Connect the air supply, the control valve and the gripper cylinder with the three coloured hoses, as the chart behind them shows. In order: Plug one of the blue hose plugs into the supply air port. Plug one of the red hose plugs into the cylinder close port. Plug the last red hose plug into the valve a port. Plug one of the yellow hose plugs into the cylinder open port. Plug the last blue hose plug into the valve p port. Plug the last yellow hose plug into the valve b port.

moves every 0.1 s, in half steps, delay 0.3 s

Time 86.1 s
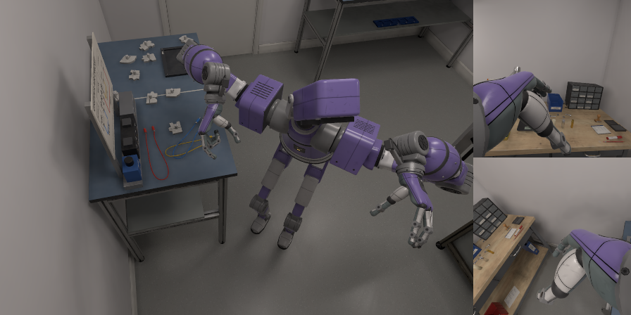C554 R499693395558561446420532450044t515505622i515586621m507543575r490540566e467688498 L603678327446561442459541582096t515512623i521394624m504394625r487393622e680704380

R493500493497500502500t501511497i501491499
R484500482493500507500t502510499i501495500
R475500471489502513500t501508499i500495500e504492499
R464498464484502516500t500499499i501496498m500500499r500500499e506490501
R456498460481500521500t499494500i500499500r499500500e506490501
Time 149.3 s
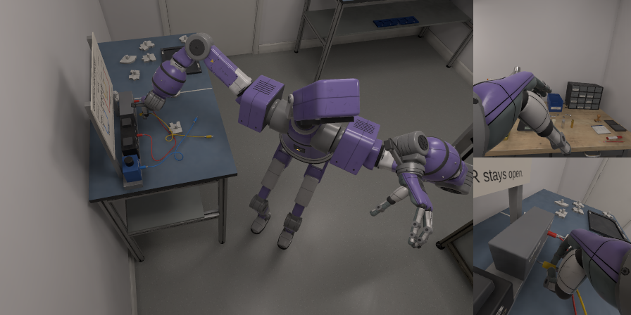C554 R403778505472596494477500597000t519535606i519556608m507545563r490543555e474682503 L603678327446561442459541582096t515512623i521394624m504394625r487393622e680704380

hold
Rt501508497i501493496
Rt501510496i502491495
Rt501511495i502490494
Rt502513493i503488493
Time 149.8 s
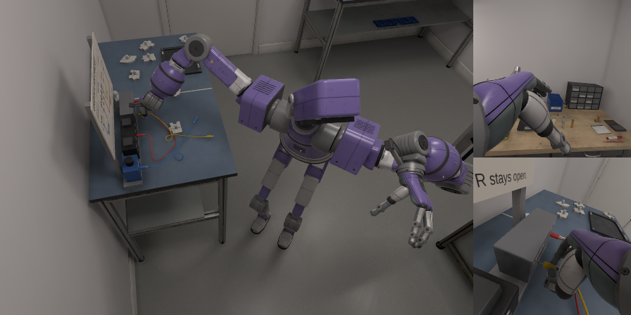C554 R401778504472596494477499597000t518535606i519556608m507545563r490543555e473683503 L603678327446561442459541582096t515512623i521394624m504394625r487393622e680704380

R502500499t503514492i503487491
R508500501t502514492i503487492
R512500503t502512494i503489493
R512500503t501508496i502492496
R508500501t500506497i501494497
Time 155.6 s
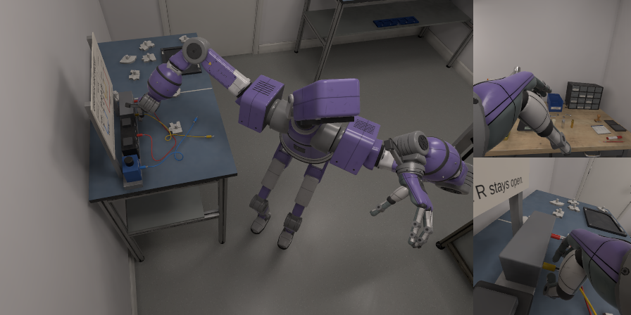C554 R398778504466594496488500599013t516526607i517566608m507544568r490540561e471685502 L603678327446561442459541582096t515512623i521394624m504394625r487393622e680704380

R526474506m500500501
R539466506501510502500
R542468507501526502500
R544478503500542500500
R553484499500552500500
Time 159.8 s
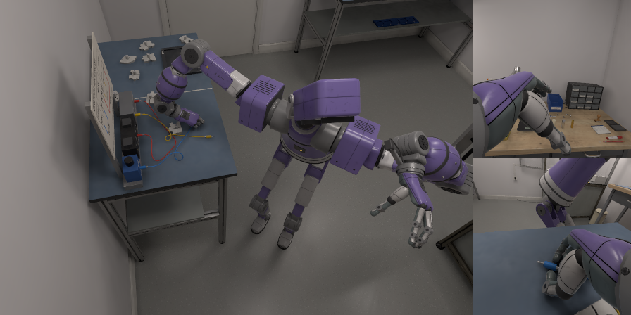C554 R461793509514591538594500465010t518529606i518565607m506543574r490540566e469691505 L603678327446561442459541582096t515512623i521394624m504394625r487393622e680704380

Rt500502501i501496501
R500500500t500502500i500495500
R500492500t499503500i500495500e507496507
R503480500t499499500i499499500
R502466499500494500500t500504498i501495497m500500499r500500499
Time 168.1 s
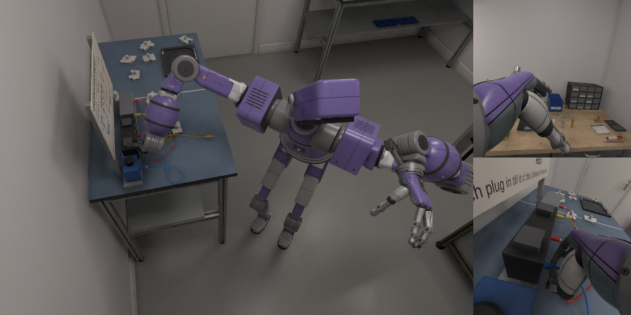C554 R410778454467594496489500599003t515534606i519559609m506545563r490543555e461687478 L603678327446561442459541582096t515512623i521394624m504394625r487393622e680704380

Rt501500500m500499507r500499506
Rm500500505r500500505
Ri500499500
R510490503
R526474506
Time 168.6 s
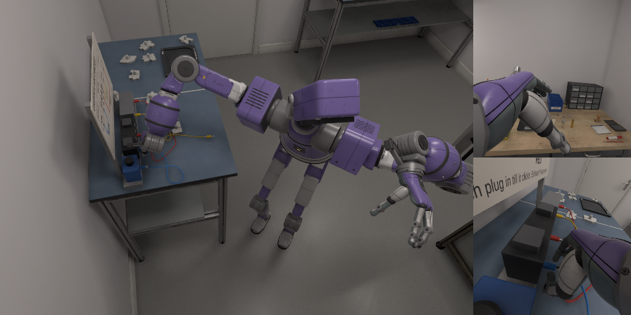C554 R410778454467594496489500599011t517529607i518566608m506543572r490540563e461688478 L603678327446561442459541582096t515512623i521394624m504394625r487393622e680704380

R535468507501510502500
R531474505501528502500
R528482505500542500500
R531486505500550500500
R536486509501556502500
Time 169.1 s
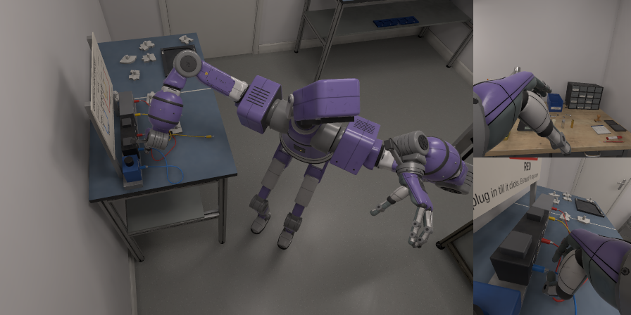C554 R416773455466594498495500600011t517528606i518565608m506543574r490540566e463684480 L603678327446561442459541581096t515512623i521394624m504394625r487393622e680704380

R537488510501558502500
R538492512500558500500
R540496511500560500500
R538498512500558500500
R539500514501558502500
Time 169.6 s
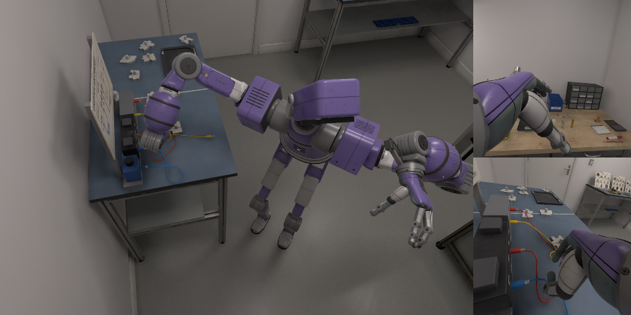C554 R425769458468593515543500590011t517528606i518565608m506543574r490540566e463684476 L603678327446561442459541581096t515512623i521394624m504394625r487393622e680704380

R538500515503558500500
R537502513502558499500
R537502513500558500500
R538502515500560500500
R536502516502558499500
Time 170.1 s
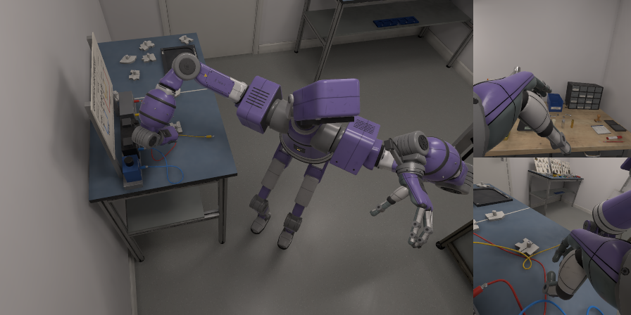C554 R436769462480593531584500555011t517528606i518565608m506543574r490540566e462685478 L603678327446561442459541582096t515512623i521394624m504394625r487393622e680704380

R536502516502558499500
R536502516502558499500
R536502516502558499500
R539504516502558499500
R537504518502556499500
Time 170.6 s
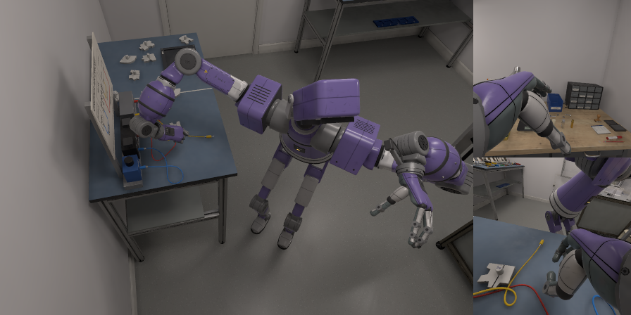C554 R447769466499593537600500502011t517528606i518565608m506543574r490540566e463687487 L603678327446561442459541582096t515512623i521394624m504394625r487393622e680704380

R537506518502558499500
R536508516500558500500
R534510517502558499500
R534512517502558499500
R534516517500556500500
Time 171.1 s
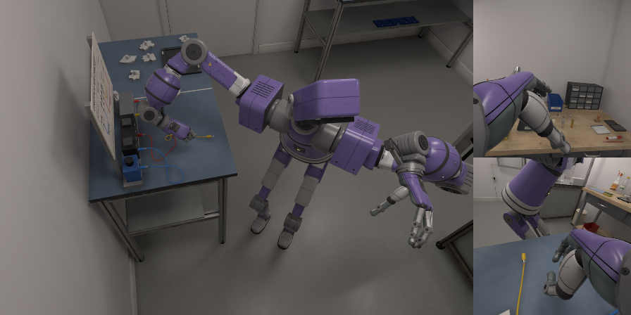C554 R458771470520592533586500449011t517528606i518565608m506543574r490540566e469683497 L603678327446561442459541582096t515512623i521394624m504394625r487393622e680704380

R534520517500558500500
R532524517500558497500
R529526516500556497500
R524524513500550500500
R520522510500542500500
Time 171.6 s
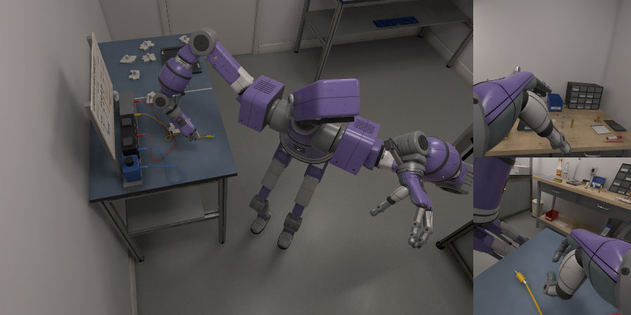C554 R468775474535592519547500412011t517528606i518565608m506543574r490540566e478677504 L603678327446561442459541582096t515512623i521394624m504394625r487393622e680704380

R513514508500526500500
R506506505500512500500
hold
hold
R513514518
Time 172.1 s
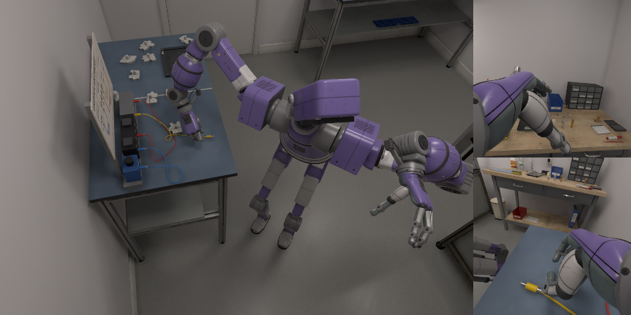C554 R473780477541591504511500401011t517528606i518565608m506543574r490540566e484676511 L603678327446561442459541582096t515512623i521394624m504394625r487393622e680704380

R525530539
R524542537500500500500
R517550527
R508544511
R502532503
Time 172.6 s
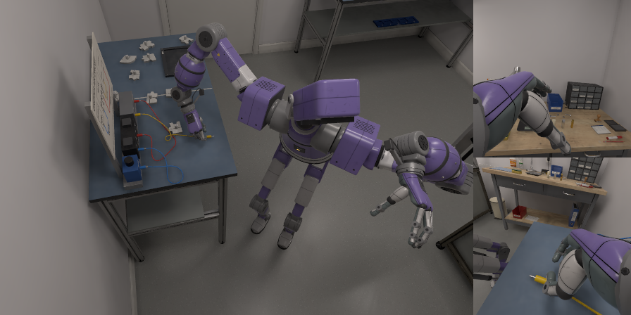C554 R477785482541591504511500401011t517528606i518565608m506543574r490540566e484677512 L603678327446561442459541582096t515512623i521394624m504394625r487393622e680704380

R500516500
R500506500
hold
hold
Rt500502500i500497500
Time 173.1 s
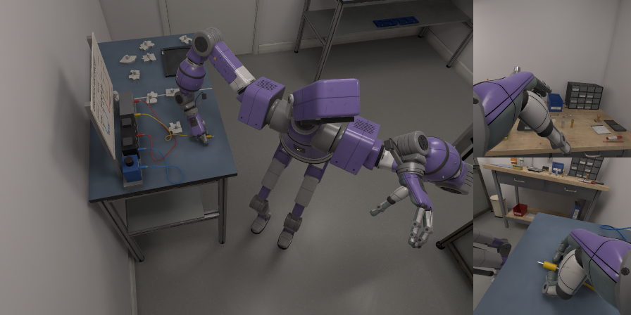C554 R478793484541591504511500401011t517529606i518565608m506543574r490540566e480684514 L603678327446561442459541582096t515512623i521394624m504394625r487393622e680704380

Rt500505500i500495500
hold
R500502500i500496501
Ri501496501
R500500500t500501501i501496501
R500492503t500502500i501495500
R501480502500498500500t500499500i500499499
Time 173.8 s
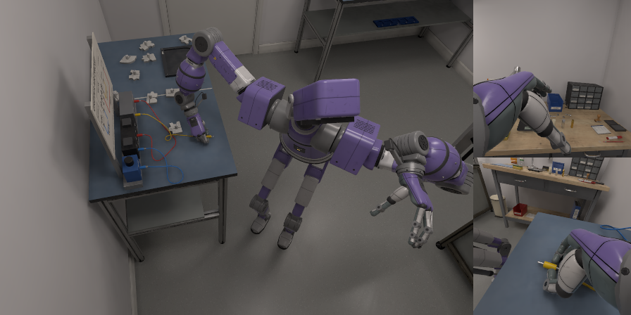C554 R478793484541591504511500401003t518533606i518560608m506543574r490540566e480684514 L603678327446561442459541582096t515512623i521394624m504394625r487393622e680704380

R502468499500492500500t500504498i500495497m500500499r500500499
R500460497503484500500t501509495i501491494m500500497r500500497
R498456497503470500500t501513493i502488493e509472481
R497454495503458500500t501508496i501493496m500500497r500500497
R494452495503450500500i501493497m500500497r500500497
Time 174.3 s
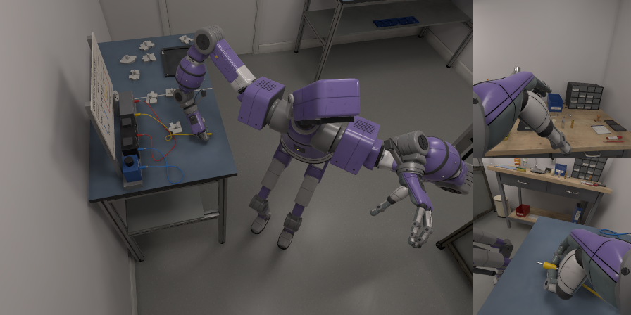C554 R478788484540591506515500401001t518534606i519557607m506543573r490540565e482680513 L603678327446561442459541581096t515512623i521394624m504394625r487393622e680704380

R491450491504444502500t501506497i500494497m500500497
R485452489504444502500t501507497i502493496m500500497r500500497
R479456488504444502500t501506498i501493497m500500497r500501497
R471460487502442503500t500505498i500494497m500500497
R465466486502442503500m500500497r500501498
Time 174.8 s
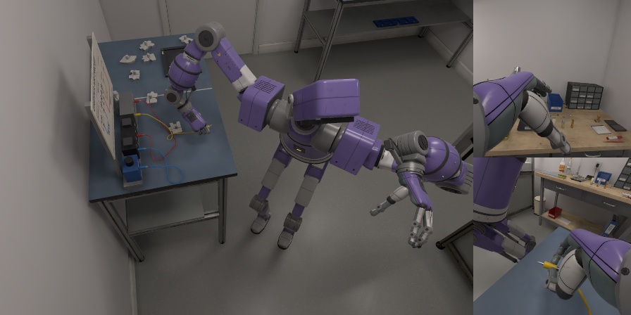C554 R476775483531592525555504417000t518535605i519556608m506543568r490540561e483672506 L603678327446561442459541581096t515512623i521394624m504394625r487393622e680704380

R461472486502442503500r500501498
R457478489501444502500m500501498e480506480
R455482488501444502500t501506497r500501499
R454486491501444504500t501508496i502493496r500501499
R453490492501442504500t501505498i501494497m500501499
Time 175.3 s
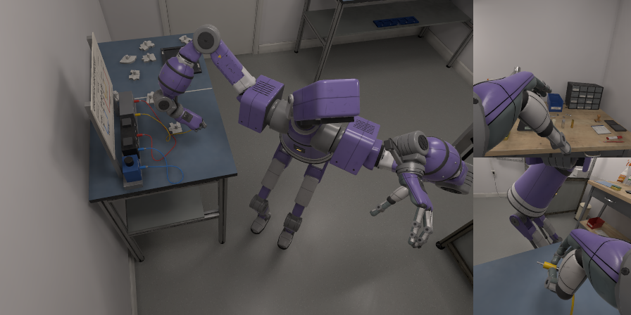C554 R467765481510592539590508458000t518535606i519556608m506543564r490542557e481669497 L603678327446561442459541581096t515512623i521394624m504394625r487393622e680704380

R453492492499442506500
R454492494499444506500
R452494498499444506500
R450496502498444504500
R449500504498442504500t501507496i502493496
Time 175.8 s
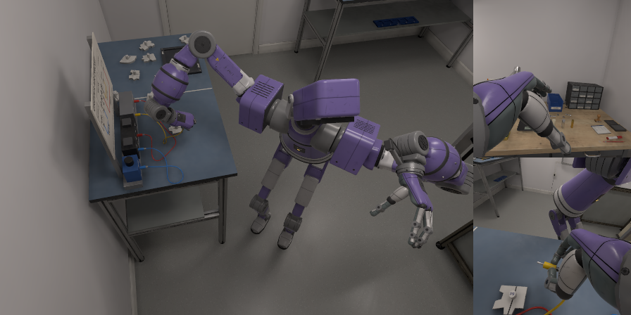C554 R453762478485591538599512510000t518535606i519556608m506545562r490543556e476671492 L603678327446561442459541582096t515512623i521394624m504394625r487393622e680704380

R451504511498442504500t501509496i502492495
R452506515498442504500t501510495i502491494
R454508521496444505500t501511494i501489493
R456514524495444503500t501512493i501488492
R457518526497444502500t502513493i501487492
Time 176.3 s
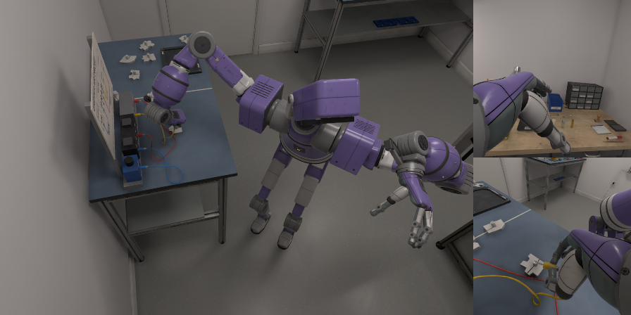C554 R438762479466591522579515559000t518535606i520556608m506545562r490543556e476671491 L603678327446561442459541582096t515512623i521394624m504394625r487393622e680704380

R460524524497444502500
R462530520495442503500
R465536513494444502500
R460536506496444501500
R458532503496444501500
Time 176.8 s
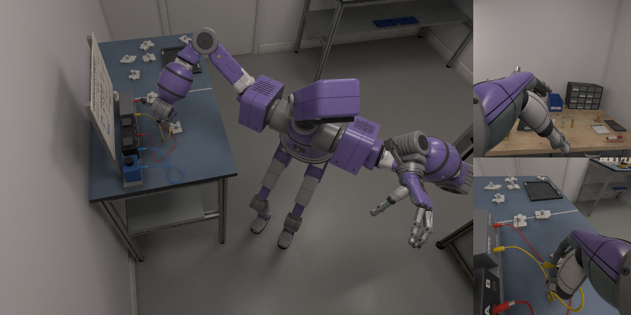C554 R426767484458591498538519590000t518535606i519556608m506545562r490543556e478671497 L603678327446561442459541582096t515512623i521394624m504394625r487393622e680704380

R460526502496448501500
R464524501496456501500
R468520500497470500500
R476516500498484501500
R486510500t501511494i502490494
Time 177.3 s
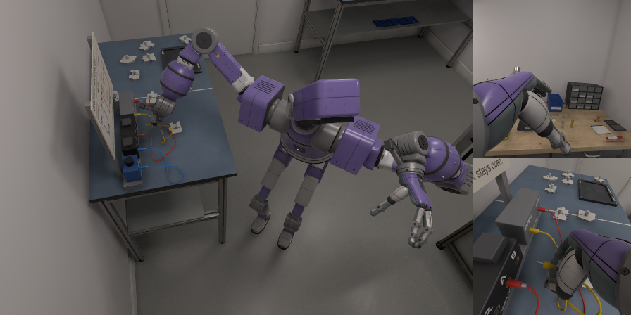C554 R415776484466590473485524596000t518535606i519556608m506545562r490543556e478676504 L603678327446561442459541582096t515512623i521394624m504394625r487393622e680704380

Rt501507496i501493496
R500498500500500500500t501505497i501495497
hold
R500500500
hold
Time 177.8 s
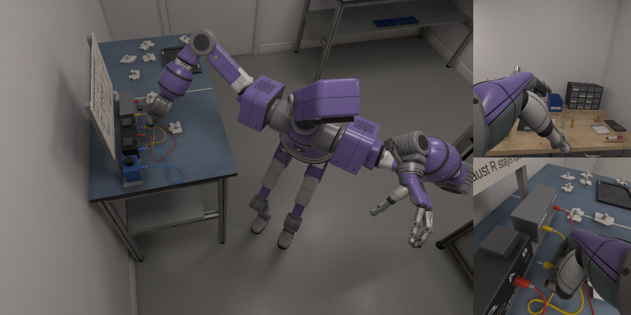C554 R411778484468590470478524595000t518535606i519556608m506545562r490543556e477678505 L603678327446561442459541582096t515512623i521394624m504394625r487393622e680704380

R498500501
R487500499502500496500
R479500498501498492500
R482502496
R485500496
R490500497
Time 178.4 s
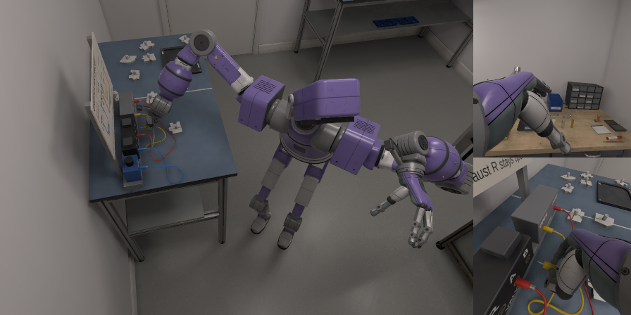C554 R410778484470591470478524595000t518535605i519556608m506545562r490543556e476679504 L603678327446561442459541582096t515512623i521394624m504394625r487393622e680704380

R490500497
R490500497
R492500499
hold
hold
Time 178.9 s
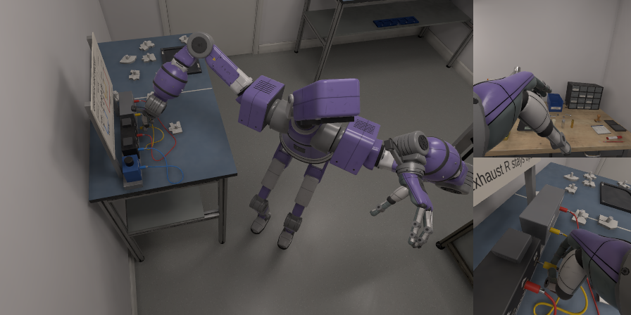C554 R407778483472591470478525594000t518535605i519556608m506545562r490543556e474681504 L603678327446561442459541582096t515512623i521394624m504394625r487393622e680704380

R498498497502504499500t501507497i501493496
R495498493502508499500t501510495i502490494m500500501
R490500493500510497500t502512494i503489493
R484500492500512497500t502514493i503486492
R481498491500516497500t503516491i504484489
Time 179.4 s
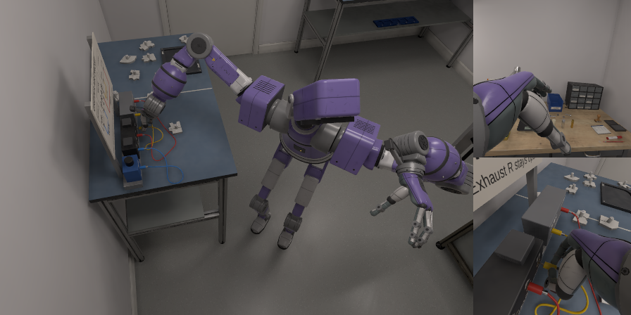C554 R406778483472591471479524595000t518535605i519556608m506545562r490543556e474681504 L603678327446561442459541582096t515512623i521394624m504394625r487393622e680704380

R480500492500516497500t503518489i504482487
R480498492500512497500t505520488i505480486m500500499
R477496492t506522486i505478483
R475496493498504501500t506522486
R475496496498502501500
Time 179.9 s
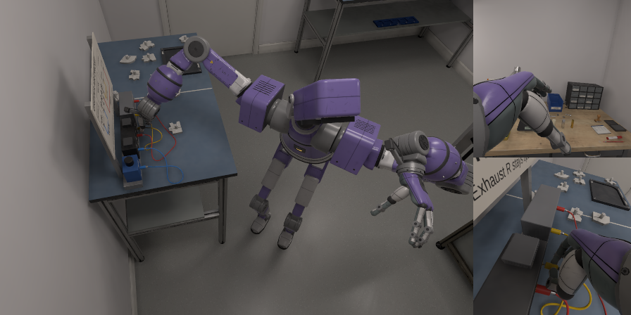C554 R404778482471592475492524597000t515536605i519556608m506545563r490543556e471685502 L603678327446561442459541582096t515512623i521394624m504394625r487393622e680704380

R476498497
R478500496
R483502497500496500500
R485502496
R485500496
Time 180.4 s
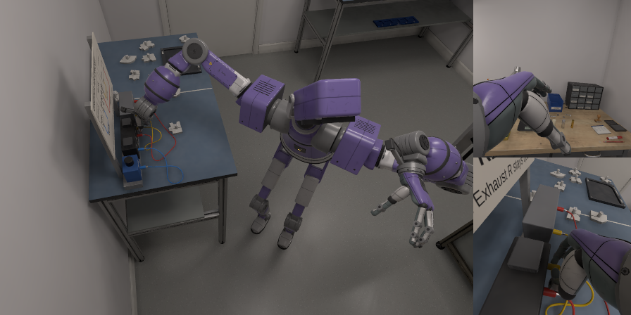C554 R401778482471593476496524597000t512537605i519556608m506545562r490543556e469687501 L603678327446561442459541581096t515512623i521394624m504394625r487393622e680704380

R487498495498500501500
hold
hold
R487498495500500500500
hold
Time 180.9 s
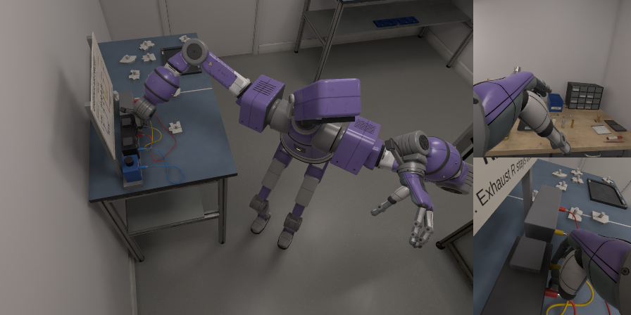C554 R401778482472593476495524597000t512537605i519556608m506545562r490543556e469687501 L603678327446561442459541581096t515512623i521394624m504394625r487393622e680704380

hold
R490498497500496503500
R496498498500494503500
R500498500498492501500
R503498500498492501500
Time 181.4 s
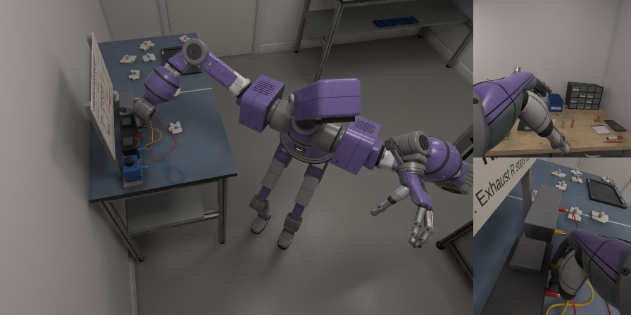C554 R401778482471593476495524597000t512537605i519556608m506545562r490543556e469687501 L603678327446561442459541581096t515512623i521394624m504394625r487393622e680704380

R506498501
R506498501501496502500
hold
hold
Rt504517489i504483488
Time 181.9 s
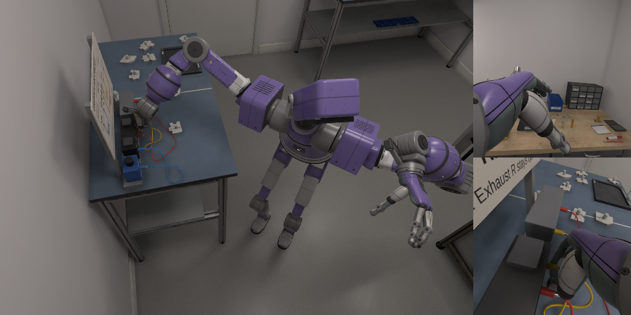C554 R402778482471592473489525596000t515536606i519556608m506545562r490543556e471685502 L603678327446561442459541581096t515512623i521394624m504394625r487393622e680704380

R506498501t501506497i501494497
Rt500499500i500501500
Rt500499500
Rt500498500i500502500
Rt500498500i500502500
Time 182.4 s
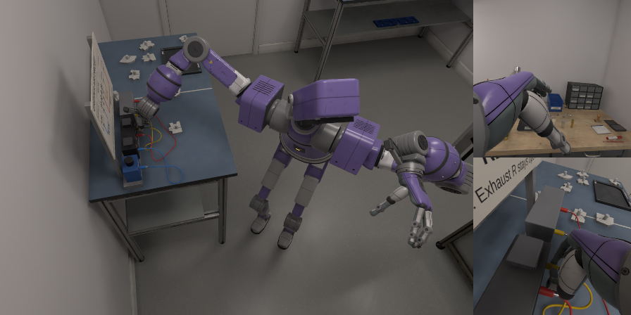C554 R402778482471592473488524596000t515536606i519556608m506545562r490543556e471684502 L603678327446561442459541581096t515512623i521394624m504394625r487393622e680704380

Rt500494501i499506499m500499502r500499502
Rt500489502i498513499m500499506r500499505
Rt501491500i498511499m500500507r500497506
Ri499506500m500500506r500498506
Rm500500506r500499505
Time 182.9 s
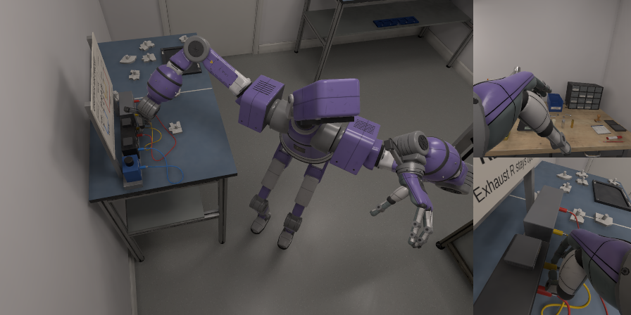C554 R403778482471592474488524596007t515531607i518561608m506544563r490542557e471684502 L603678327446561442459541582096t515512623i521394624m504394625r487393622e680704380

Rt501500500m500499505r500500504
hold
hold
R503496500
R517482503
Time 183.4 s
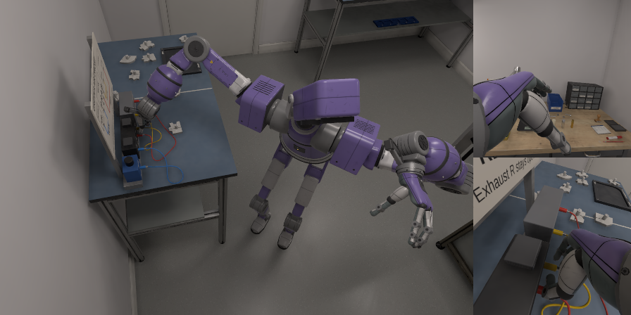C554 R403778482471592474488524596018t517524606i517570608m506543574r490540565e471684502 L603678327446561442459541582096t515512623i521394624m504394625r487393622e680704380

R533464508
R551446513
R563436516
R568436516e571452530
R568438516e576476554
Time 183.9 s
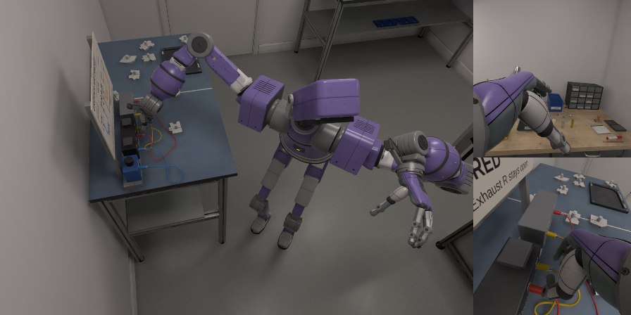C554 R408772483471592474488524596018t517524607i517570608m506543574r490540566e475680503 L603678327446561442459541581096t515512623i521394624m504394625r487393622e680704380

R562446515e568498564
R554454513e557510560
R541464510e545516549
R529474506e531518537
R515486504e515512521
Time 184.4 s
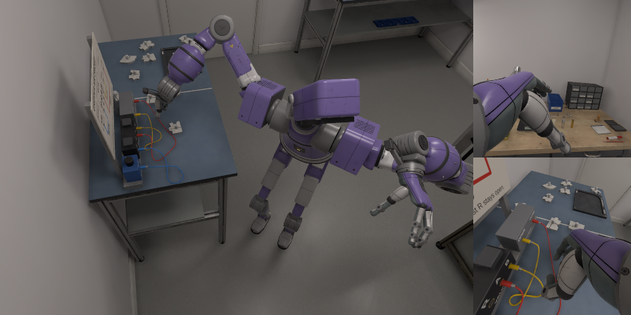C554 R425756488470592473488524596018t517524607i517570608m506543574r490540566e493670513 L603678327446561442459541581096t515512623i521394624m504394625r487393622e680704380

hold
hold
hold
hold
hold
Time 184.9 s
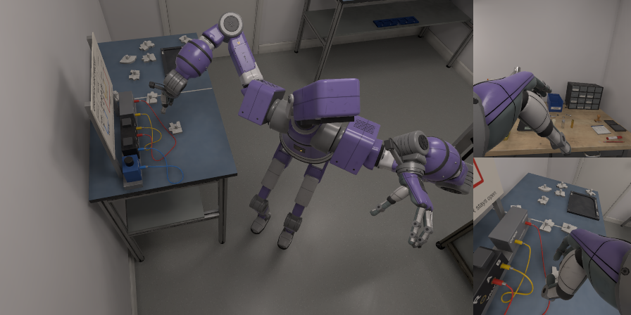C554 R431751489471592474488524596018t517524607i517570608m506543574r490540566e501673521 L603678327446561442459541581096t515512623i521394624m504394625r487393622e680704380

hold
hold
hold
hold
hold
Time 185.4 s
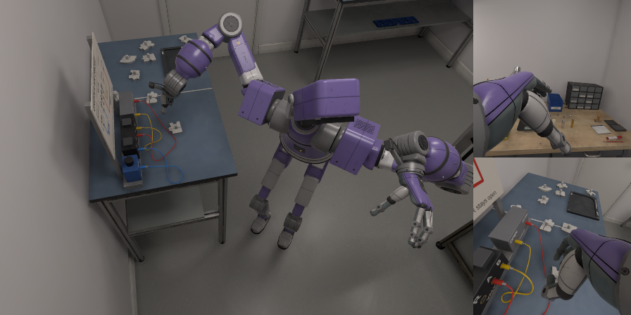C554 R431751489471592474488524596018t517524607i517570608m506543574r490540566e500673521 L603678327446561442459541582096t515512623i521394624m504394625r487393622e680704380

hold
hold
hold
hold
hold
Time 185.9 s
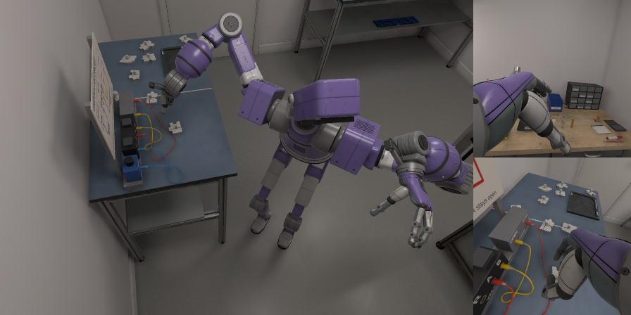C554 R431751489471592474488524596018t517524607i517570608m506543574r490540566e500673521 L603678327446561442459541582096t515512623i521394624m504394625r487393622e680704380

done
